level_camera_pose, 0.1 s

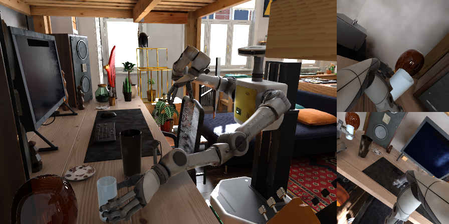R 71 262 1162, 0 100 0, -97 0 -24, 104, tips 9 -10 133, 25 112 135, 7 113 135, -11 113 131. L -165 398 552, -95 28 -12, -12 0 99, 87, tips 10 1 134, 25 -102 136, 7 -102 135, -11 -103 132. Camera 456, 0 26 96, 100 0 0
R518565541500600500403500476104t500500500i500500500m500500500r500500500 L459600388405528488488500599087t500500500i500500500m500500500r500500500

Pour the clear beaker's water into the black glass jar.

L459599388405528488488500599087
